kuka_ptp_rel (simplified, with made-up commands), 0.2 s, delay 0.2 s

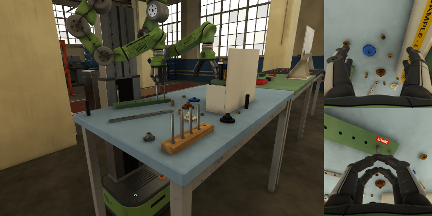R joints -59 -41 66 90 113 156 83, 226 47 982, 0 -1 -100, 0 100 -1, 0, tips 18 -5 146, 18 5 145, -18 6 147, -18 -6 147. L joints 11 -34 75 76 111 158 -80, 406 261 1009, 0 0 -100, 100 0 0, 126, tips 18 74 147, 18 -74 147, -18 -74 147, -18 74 147. Torso joints 815. Base. Camera 965 -683 1118, -68 68 -27, 72 70 -3

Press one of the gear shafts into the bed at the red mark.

R: GRIP(18.7)
